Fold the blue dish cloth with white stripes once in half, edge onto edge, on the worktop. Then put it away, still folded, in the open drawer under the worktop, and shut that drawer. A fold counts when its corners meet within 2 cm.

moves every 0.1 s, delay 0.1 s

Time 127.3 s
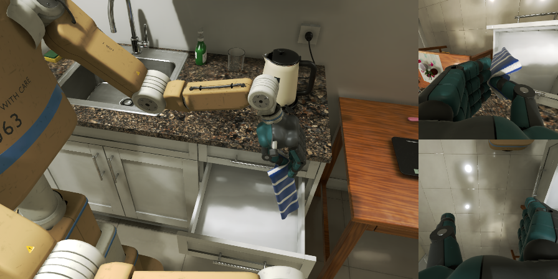C544 R524688298500600500521500598157t500404681i543593684m514593684r486593684l457593684e440629307 L559691422540591492411541519000t500518679i543496683m514496683r486496683l457496683e454645451

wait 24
L498498500
R497502500e506496501 L498502500e506499497
R497509500e506502501 L498508500e506505497
R497516500e506509501 L498516500e506512497
R498521501e507512502 L499521500e505516497
R498525501e507514502 L498525500e504518497
R498523500e506513502 L498522500e505517497
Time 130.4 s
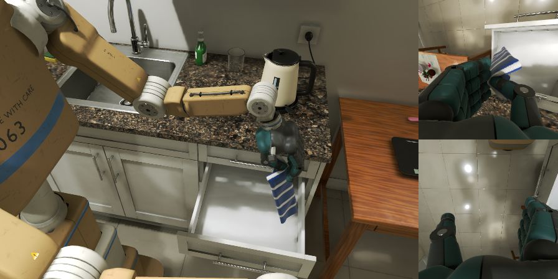C544 R523697298500600500521500598157t500404681i543593684m514593684r486593684l457593684e440638308 L559699422540591492411541519000t500518679i543496683m514496683r486496683l457496683e454654451

R498519500e506513501 L498519500e505516497
R498517500e506513501 L498517500e506516497
R497518500e506513501 L498518500e506516497
R498519500e506513501 L499519500e506516497
R498520500e506513501 L499520500e506516497
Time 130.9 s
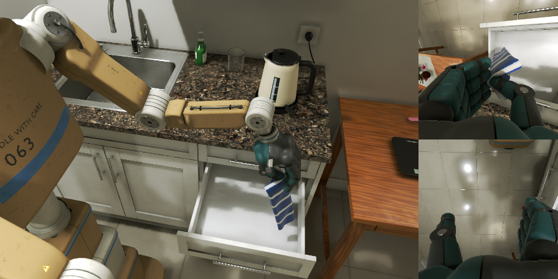C544 R523709298500600500521500598157t500404681i543593684m514593684r486593684l457593684e440650308 L559711422540591492411541519000t500518679i543496683m514496683r486496683l457496683e454665451

R498519500e506513501 L498519500e505516497
R498517500e506513501 L498518500e505516498
R498518501e506514501 L498519500e505517497
R498519501e506514501 L498519500e506517498
R498516500e506514501 L499515500e506516498
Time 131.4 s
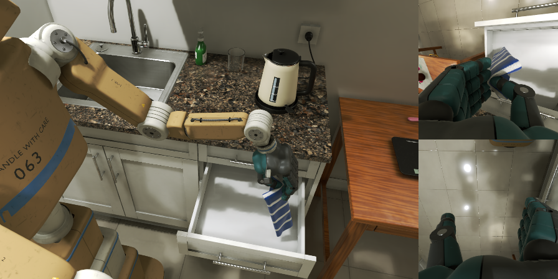C544 R524720298500600500521500598157t500404681i543593684m514593684r486593684l457593684e440661308 L559723422540591492411540519000t500518679i543496683m514496683r486496683l457496683e454677451

R498509500e506510500 L499508500e507512498
hold
hold
hold
hold
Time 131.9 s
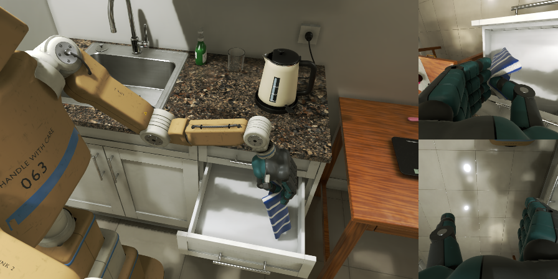C544 R524723298500600500521500598157t500404681i543593684m514593684r486593684l457593684e440666307 L559726422540591492411541519000t500518679i543496683m514496683r486496683l457496683e455681451

hold
hold
hold
L496508500
L492518501
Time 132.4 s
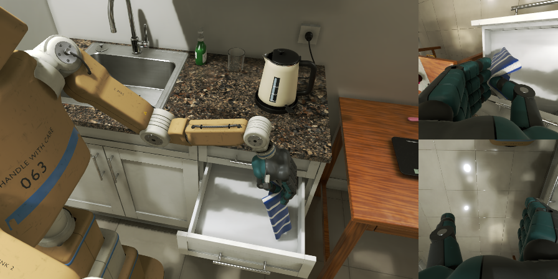C544 R524724298500600500521500598157t500404681i543593684m514593684r486593684l457593684e440665307 L559728422540591492411541519000t500518679i543496683m514496683r486496683l457496683e454682451

L487527502
L484530502
L479533504500500501500
L476533504500500502500
L474531505501500502500
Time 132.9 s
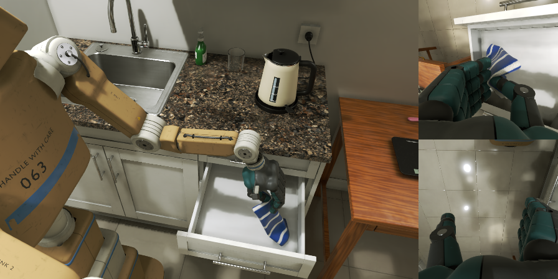C544 R524724298500600500521500598157t500404681i543593684m514593684r486593684l457593684e440666307 L551743423538592492410539519000t500518679i543496683m514496683r486496683l457496683e447687451

L472531506501500503500
L471530506501500505500
L471530506501500506500
L471529506502500507500
L470529506502500509500
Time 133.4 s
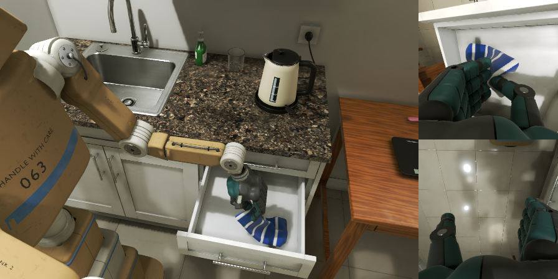C544 R524724298500600500521500598157t500404681i543593684m514593684r486593684l457593684e440665307 L535762427529595494407530520000t500518679i543496683m514496683r486496683l457496683e435695452

L471527506502500510500
L470527506502500511500
L470527506502500511500
L470527506502500511500
L473525506502500510500
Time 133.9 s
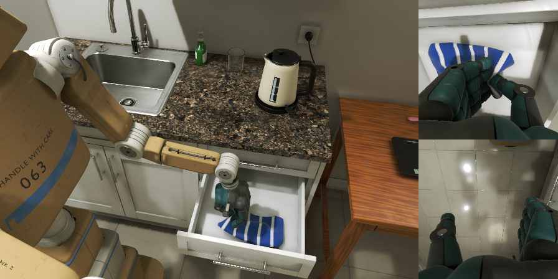C544 R524724298500600500521500598157t500404681i543593684m514593684r486593684l457593684e440665307 L521776429512599497403513520000t500518679i543496683m514496683r486496683l457496683e433696451

L477521505502500508500
L482515504502500506500
L486510503501500504500
L492504501t500488496i500502498m500502498r500502498l500502498
L496502501500500501500t500495499i500495500m500495500r500495500l500495500
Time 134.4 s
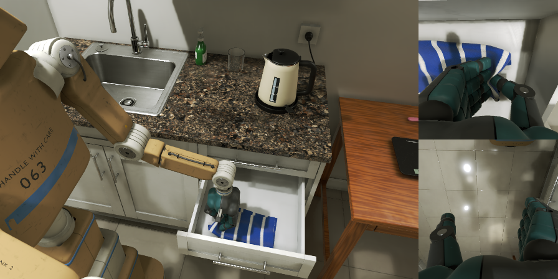C544 R523724298500600500521500598157t500404681i543593684m514593684r486593684l457593684e440665307 L511785431501600500402501521000t500518679i543496683m514496683r486496683l457496683e432696450

Lt500499502i500490501m500490501r500490501l500490501
Lt500501502i500490501m500490501r500490501l500490501
L498501500m500490501r500490501
Lt500503501i500494501m500490501r500490501l500492501
Lt500504500i500494501m500489501r500489501l500491501
